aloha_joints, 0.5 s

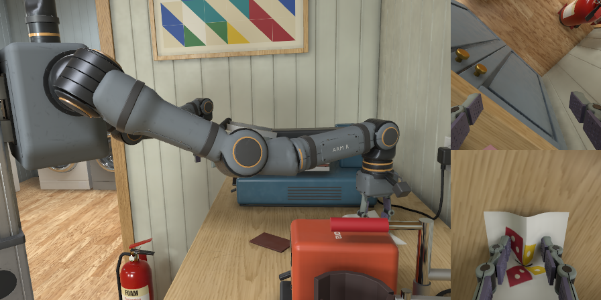R joints 51 24 43 15 -96 99, 612 -439 19, 0 0 -100, -90 44 0, 39. L joints 52 10 51 6 -103 -6, 640 308 42, 0 0 -100, 0 100 0, 106. Torso joints 707. Camera -133 -893 400, 57 79 -21, 80 -59 -5
[0.899, 0.173, 0.888, 0.109, -1.791, -0.112, 1.00, 0.898, 0.414, 0.745, 0.258, -1.677, 1.720, 0.37, 0.707]

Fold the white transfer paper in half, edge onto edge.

[0.898, 0.174, 0.889, 0.109, -1.792, -0.112, 1.00, 0.916, 0.405, 0.820, 0.246, -1.761, 1.743, 0.66, 0.707]
